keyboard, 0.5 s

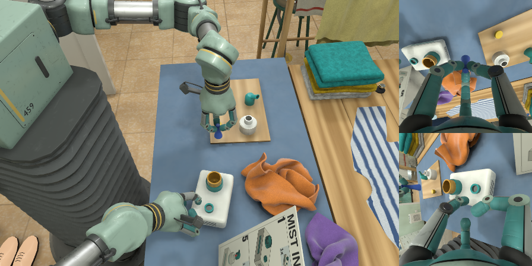R -49 728 334, 55 67 50, -49 74 -45, 9, tips 0 0 147, 16 9 108, -16 9 108. L 13 664 532, 0 100 0, -14 0 99, 9, tips 0 12 146, 10 -6 146, -12 -6 146. Base. Camera 1636, -5 79 61, 100 6 0

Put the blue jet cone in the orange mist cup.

L> a10 f4 s85 x9
